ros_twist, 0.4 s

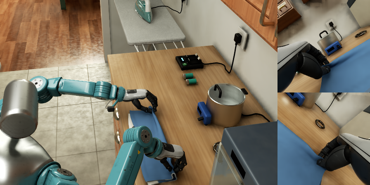R 439 -529 945, 8 -8 -99, 70 -70 11, 2, tips 16 39 124, 21 57 125, 5 56 125. L 663 -302 945, 27 -56 -79, -58 55 -59, 2, tips 16 -41 122, 21 -58 126, 4 -58 124. Camera -229 -841 1806, 66 45 -59, 56 -83 0

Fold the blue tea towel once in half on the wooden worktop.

right_twist: {linear: {x: 0.000, y: 0.000, z: 0.000}, angular: {x: 0.00, y: 0.00, z: 0.00}}
right_gripper: {position: 0.000}
right_thumb: {thumb_x: 0.000, thumb_y: 0.000, thumb_z: 0.000}
right_index: {index_x: 0.000, index_y: 0.000, index_z: 0.000}
right_middle: {middle_x: 0.000, middle_y: 0.000, middle_z: 0.000}
left_twist: {linear: {x: 0.000, y: 0.000, z: 0.000}, angular: {x: 0.00, y: 0.00, z: 0.00}}
left_gripper: {position: 0.000}
left_thumb: {thumb_x: 0.000, thumb_y: 0.000, thumb_z: 0.000}
left_index: {index_x: 0.000, index_y: 0.000, index_z: 0.000}
left_middle: {middle_x: 0.000, middle_y: 0.000, middle_z: 0.000}
